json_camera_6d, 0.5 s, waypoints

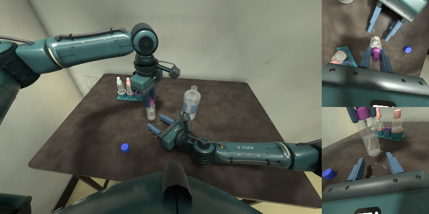R -18 60 508, -69 -34 64, 71 -50 50, 56. L -41 -20 458, 0 71 71, -51 61 -61, 22. Base. Head 5 45. Camera 436, 0 -71 -71
{"right": {"position": [-0.018, 0.060, 0.508], "rotation": [-0.150, -0.795, -0.588, 0.710, -0.500, 0.496], "gripper": 0.056}, "left": {"position": [-0.041, -0.020, 0.458], "rotation": [0.860, 0.360, -0.362, -0.511, 0.611, -0.605], "gripper": 0.022}, "base": [0.000, 0.000, 0.000], "head": [0.088, 0.786]}

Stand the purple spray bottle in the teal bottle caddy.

{"right": {"position": [-0.018, 0.060, 0.508], "rotation": [-0.149, -0.796, -0.587, 0.711, -0.499, 0.496], "gripper": 0.056}, "left": {"position": [-0.080, -0.066, 0.474], "rotation": [0.984, 0.130, -0.124, -0.180, 0.696, -0.696], "gripper": 0.000}, "base": [0.000, 0.000, 0.000], "head": [0.088, 0.785]}
